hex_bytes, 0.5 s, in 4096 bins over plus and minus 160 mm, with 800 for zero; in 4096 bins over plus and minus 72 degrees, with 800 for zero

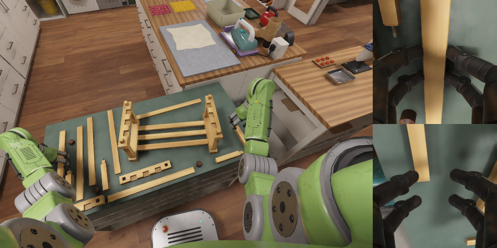R 267 703 462, -7 100 4, -96 -6 -28, 36, tips 18 -26 146, 18 26 147, -18 26 147, -18 -26 146. L -611 779 274, 0 100 0, -94 0 -33, 23, tips 19 19 146, 18 -20 146, -18 -20 146, -18 19 146. Base. Camera 794, 0 84 55, 100 0 0

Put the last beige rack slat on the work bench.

800800800800800800B67800800800800800800800800800800800800800800800800800800B8080089A81980075A81C80075981D8008A781E800800800
